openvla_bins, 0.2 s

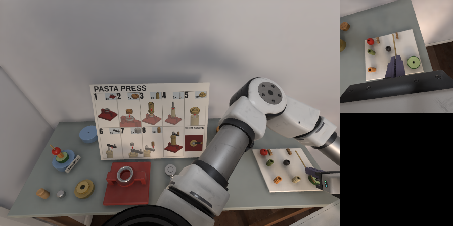R 480 198 560, -3 5 100, 100 -3 3, 2. Base. Camera 1436, 0 -68 -73

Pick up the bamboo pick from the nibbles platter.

123 120 121 128 128 128 7 128 128 128
